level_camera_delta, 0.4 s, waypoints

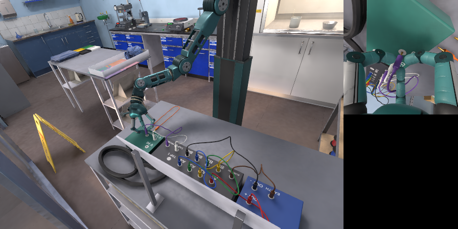R -212 603 672, 21 91 -36, 64 15 75, 21, tips 0 -20 136, 15 8 135, -17 10 137. Base. Camera 1503, -7 60 79, 99 12 0

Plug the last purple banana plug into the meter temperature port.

R501500499505497504502t500500500i502501501m500500500 B500500500
